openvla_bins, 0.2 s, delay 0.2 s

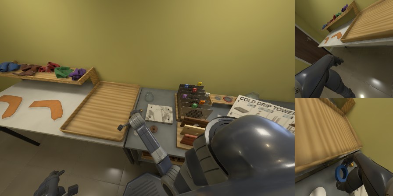R -80 167 737, 15 58 80, -40 -71 59, 51, tips 15 13 124, 24 78 125, 6 80 125, -10 43 56, -22 42 51. L -383 402 456, -9 62 78, 67 62 -42, 96, tips 15 12 123, 21 -106 124, 4 -106 125, -13 -107 122, -28 -104 102. Base. Head -26 46. Camera 685, 0 -70 -72

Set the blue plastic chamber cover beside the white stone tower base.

128 131 131 128 128 128 96 128 128 128 128 128 128 128 128 128 128 128 128 128 128 128 128 128 128 128 128 128 255 128 128 128 128 128 128 128 128 128 128 128 128 128 128 128 128 128 128 128 128
